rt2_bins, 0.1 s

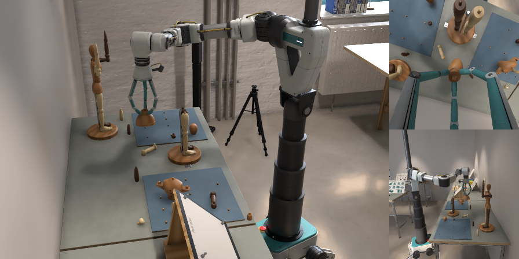R 598 -260 244, 1 0 -100, 52 86 0, 28, tips 0 -19 198, 18 11 199, -18 11 199. Base. Camera 1297 1287 1050, -46 -76 -47, -85 52 0

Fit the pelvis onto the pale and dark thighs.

0 118 130 135 129 128 101 236 128 128 128 128 128 128 128 128 128 128 128 128
